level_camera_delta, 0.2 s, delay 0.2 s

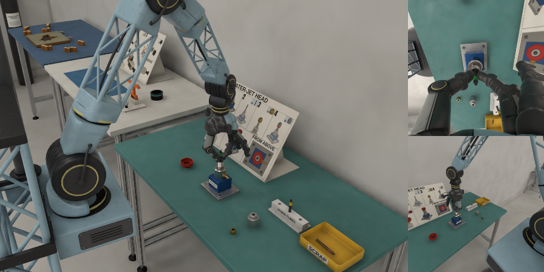R 62 781 1274, 2 100 2, 89 -3 45, 4, tips 0 -16 175, 30 95 177, 0 11 177, -30 95 176. Camera 1734, 0 48 88, 100 0 0

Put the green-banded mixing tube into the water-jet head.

R500502500500500500502t500499500i500500500m500501500r500500500
